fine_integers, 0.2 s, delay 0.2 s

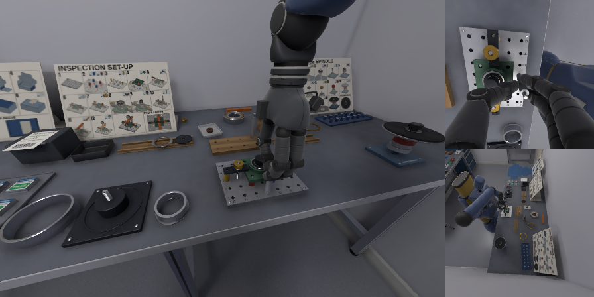R 393 -134 86, -10 0 -99, -98 -17 10, 1, tips 0 -12 176, 15 10 177, -15 13 178. Base. Head -3 34. Camera 141 -9 317, 83 -4 -56, -5 -100 0
39279,-13355,8641,23542,-19815,-1216,112,0,-1233,17609,1517,957,17707,-1517,1300,17815,0,0,0,-527,5943

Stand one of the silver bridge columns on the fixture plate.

39274,-13351,8613,23540,-19814,-1219,2195,0,-2242,17627,1517,2203,17803,-1517,2216,17801,1,5,0,-529,5943
